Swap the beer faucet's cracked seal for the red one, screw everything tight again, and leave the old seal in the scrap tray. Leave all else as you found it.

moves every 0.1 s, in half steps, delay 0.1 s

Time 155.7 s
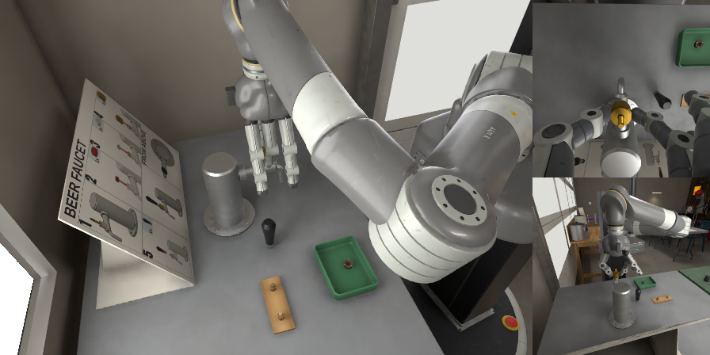C545 R494628398500600500521500402026t500474676i530595676m500523678r470608671e540586315

R500500500500472500500t500497500m500503500
R500500500500448500500t500495500i500508496m500505500r500505497
R500500500500422500500t500495500i500517490m500505500r500511492
R502500501500404500500t500497500i500517490m500503500e523440497
R502498501500398500500t500499500i500516489r500506495
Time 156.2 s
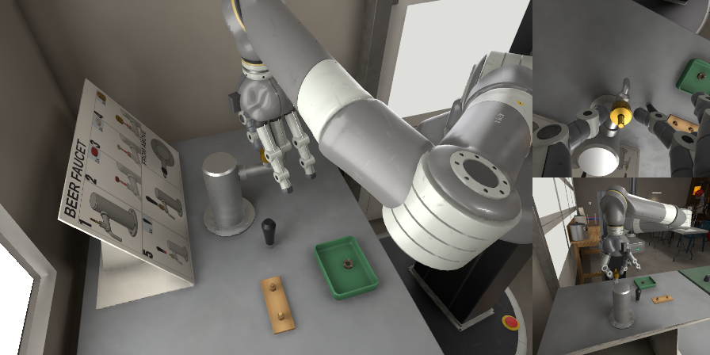C545 R494628398500600500564500423036t500469676i530606670m500529678r470613667e543579314

R502498501500396500500i500514490r500505495
R500498500500396500500i500510492r500507494
R500500500502396501500i500506495r500508494
R500500500502396501500i500503497
R500498500500396500500
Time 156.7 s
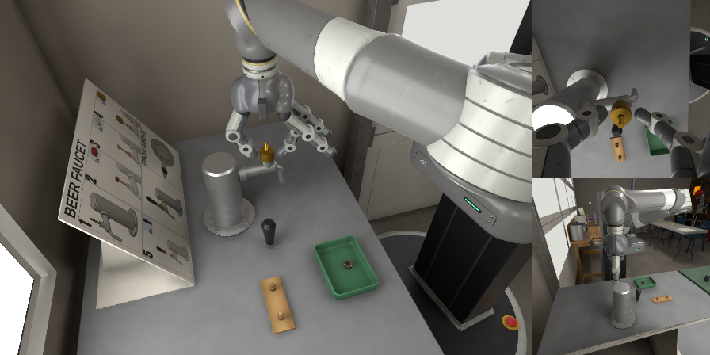C545 R494628398500600500597500523037t500468676i530623658m500529678r470624657e552553319

R500498500500396500500
R500500500502396501500
R500500500502396501500
R500498500500398500500r500502498e530430548
R499498502500398500500
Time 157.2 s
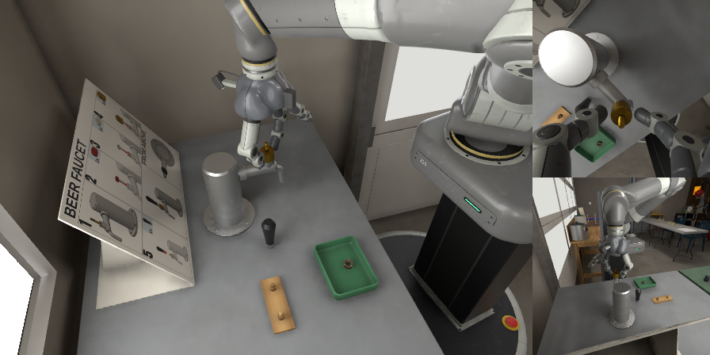C545 R494628398500600500542500591037t500468676i530624657m500529678r470623658e559535328

R500498500500396500500
R500498500500396500500
R500500500500396500500
R500500500500398500500e524450568
R500498500500404500500
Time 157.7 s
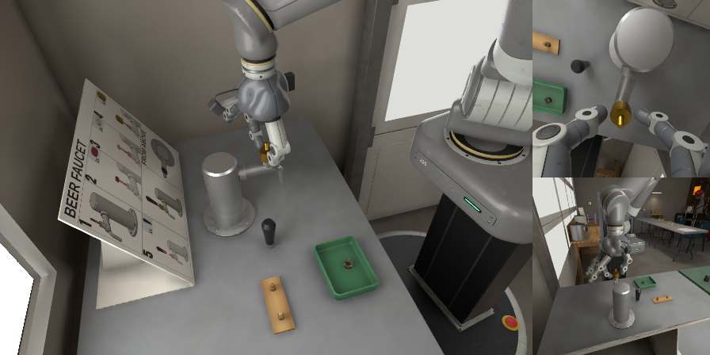C545 R494628398501600500438500578037t500468676i530624657m500529678r470623659e568514350

R500498500499440502500
hold
hold
hold
R500500500t500505500m500495500r500502498
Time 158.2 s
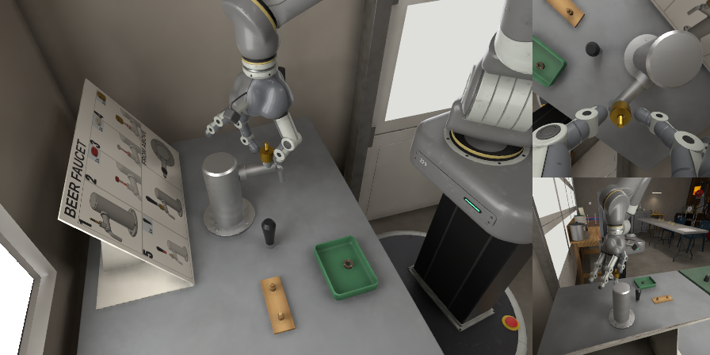C545 R494628398500600500419500559037t500468676i530624657m500529678r470623659e570511356

Rt500511500
Rt500505500m500495500
R500500500501502498500m500494500
Rt500499500m500494500
R498500499500508500500t500513496i500497503m500484494r500501499
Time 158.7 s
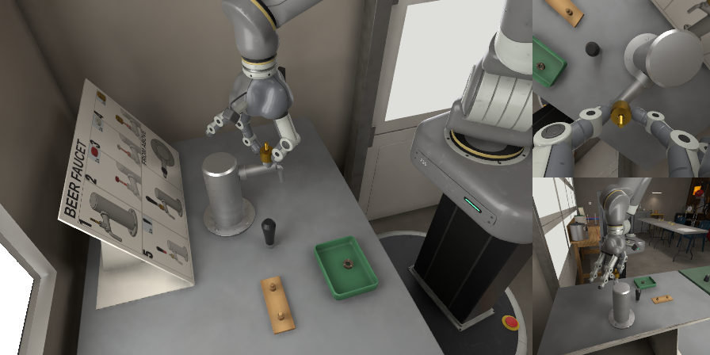C545 R494628398501600500420500560027t500473677i530624657m500523679r470622659e569511355

R500500500500524500500t500525490i500494505m500469485r500497502
R500502500500544500500t500530486i500493506m500462479r500493505
R500500500502570501500t500527489i500492506m500464482r500492506e486534442
R502500501500594500500i500492506r500495504
R502500501500604500500i500492506m500465483r500498501
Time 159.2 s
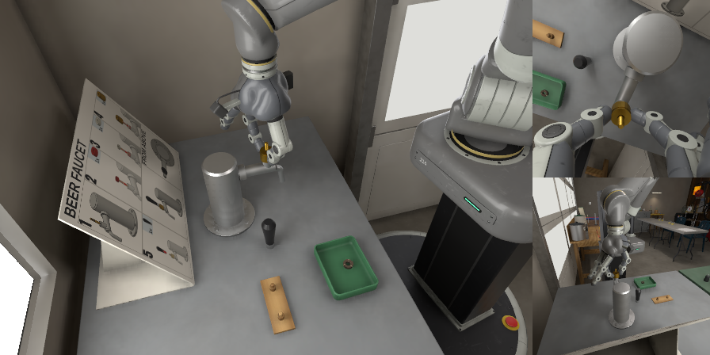C545 R494628398500600500462500592022t500476676i530615665m500522678r470609670e566518344

R502500501500606500500t500525490i500492505
R502500501500606500500i500492505m500465483
R502500501500606500500t500524490i500492505m500466483r500502498e468576437
R502500501500606500500i500492505
R503500499500606500500i500492504m500466484
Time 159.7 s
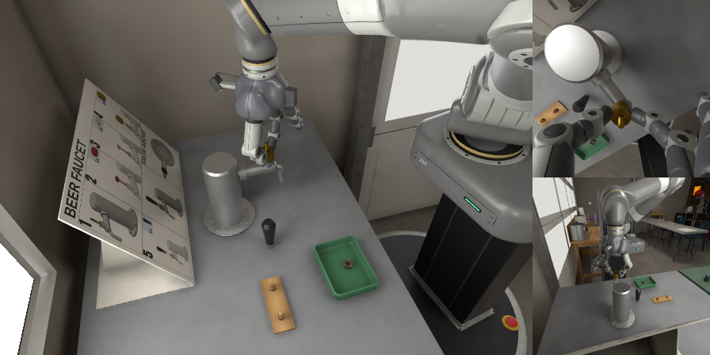C545 R494628398500600500559500581023t500476676i530603673m500522678r470602674e558538325

R503500499498604499500
R503500499498604499500
R501500498500604500500i500497501
R501500498500606500500
R501500498500606500500
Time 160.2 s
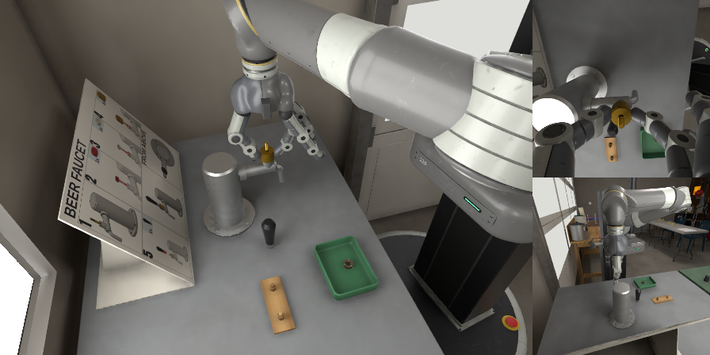C545 R494628398500600500600500492022t500476676i530596676m500522678r470602674e550560316

R501500498500606500500
R501500498500604500500e469584493
R499500497499604502500
R499500497499604502500
R498500499498598499500
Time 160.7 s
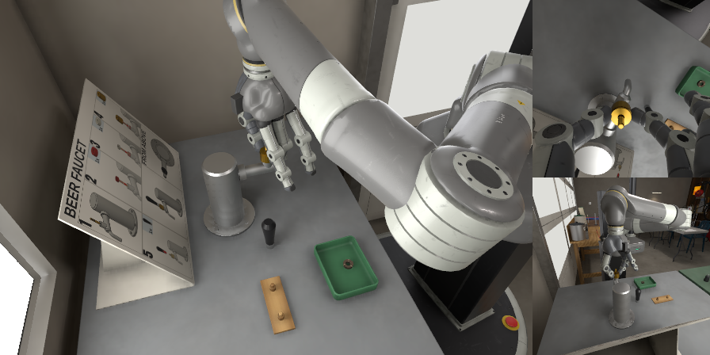C545 R494628398499600501546501411022t500476676i530595676m500522678r470602674e542583314

R498500499498560499500
R498500499500520500500
hold
hold
Rt500518493m500474489r500505497
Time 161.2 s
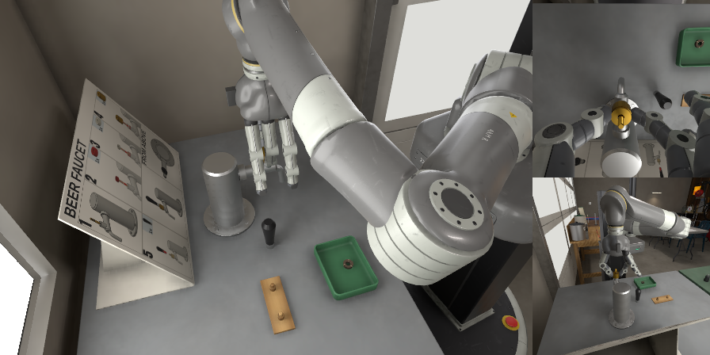C545 R494628398500600500520500402022t500476676i530595676m500522678r470602674e540588315

R498500499500496500500t500506498m500491497r500502499
R498500499500494500500t500499500m500501500r500501500
R498500499500488500500t500498500m500502500
R500500500500470500500t500497500m500503500
R501500498500448500500t500496500m500503500r500498501
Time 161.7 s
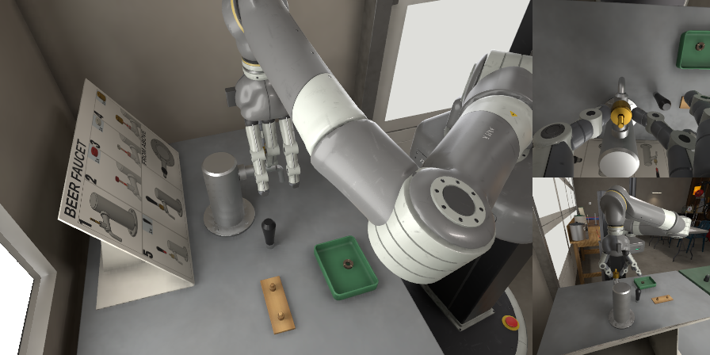C545 R494628398500600500526500404027t500473676i530595676m500524678r470602674e540587315

R502500501500424500500t500495500i500514493m500505500r500511493
R502500501500404500500i500517491r500514491
R500498500500396500500t500498500i500517490
R500498500500396500500i500516489r500507495
R500500500500396500500i500513490r500505496
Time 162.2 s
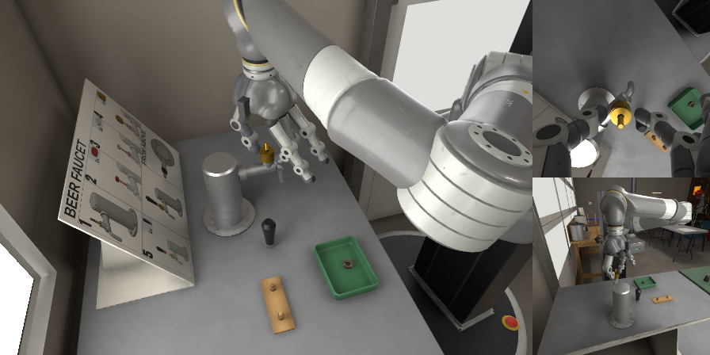C545 R494628398500600499589499454037t500468676i530613666m500529678r470614666e545571315

R502500501502396501500i500509493r500505496
R502498501502396501500r500507494
R500498500502396501500i500503497r500507494
R499498502500396500500
R500500500500396500500
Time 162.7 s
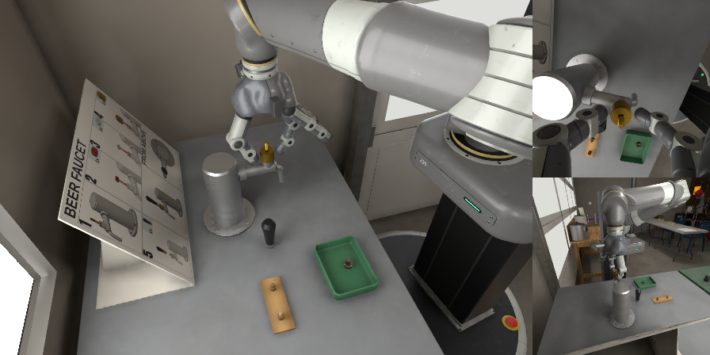C545 R494628398500600500586500550037t500468676i530624658m500529678r470623659e554549320

R500500500502396501500r500501499
R500498500502396501500e531432546
R500498500500396500500
R500498500500396500500
R500498500500398500500r500502498
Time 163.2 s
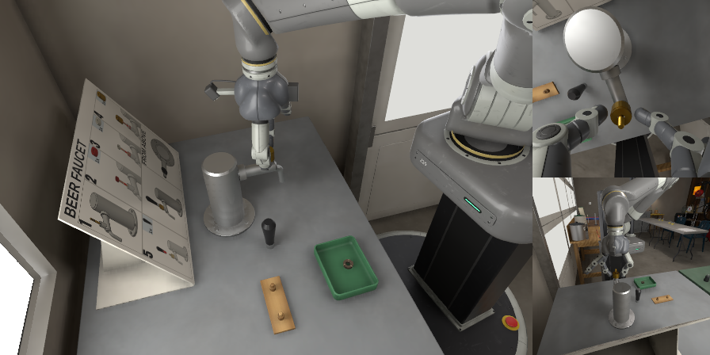C545 R494628398501600500503500600037t500468676i530625657m500529678r470623659e562528334

R500500500500398500500
R498500499500396500500e523450570
R498498499500404500500
R500498500500442500500
R500500500500480500500
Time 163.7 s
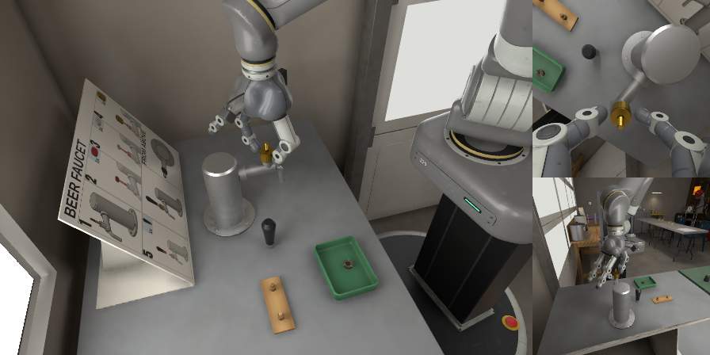C545 R494628398501600500421500562037t500468676i530625657m500529678r470623659e568512353

hold
hold
Rt500505500m500496500r500502498
R500500500499502502500m500490500
R500500500t500505500m500495500
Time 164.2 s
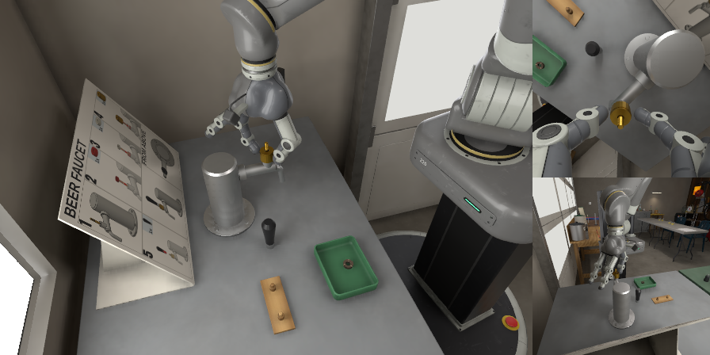C545 R494628398500600500420500559031t500471676i530625657m500526678r470622659e569511355

R502498501500502500500t500505500m500495500
R500500500500504500500t500502500m500499500
R500500500500508500500t500512496i500497503m500480493r500501499
R500500500500522500500t500524490i500493506m500463482r500497502
R500500500500542500500t500530486i500493506m500456475r500494505
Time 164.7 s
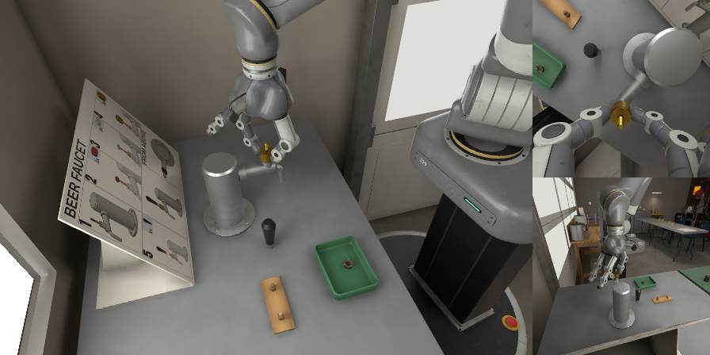C545 R494628398500600500423500564024t500474676i530624658m500521678r470621660e569512355

R502500501500572500500t500527488i500492506m500460478r500493506e484534441
R502500501500596500500i500492506m500461480r500494504
R502498501501604498500t500525489i500492506r500495503
R502498501500606500500i500492505m500462481r500495503
R502500501500606500500t500524490i500492505r500493504
